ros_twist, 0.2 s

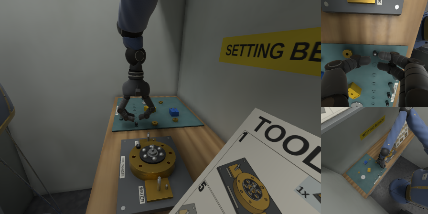R 608 -111 42, 0 0 -100, -94 35 0, 16, tips 0 -20 159, 15 19 160, -15 18 160. Camera 394 -649 328, 49 79 -37, 86 -51 5

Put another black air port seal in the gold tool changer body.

twist: {linear: {x: -0.004, y: 0.002, z: -0.034}, angular: {x: 0.00, y: 0.00, z: 0.00}}
gripper: {position: 0.016}
thumb: {thumb_x: 0.000, thumb_y: 0.000, thumb_z: 0.000}
index: {index_x: 0.000, index_y: 0.000, index_z: 0.000}
middle: {middle_x: 0.000, middle_y: 0.000, middle_z: 0.000}
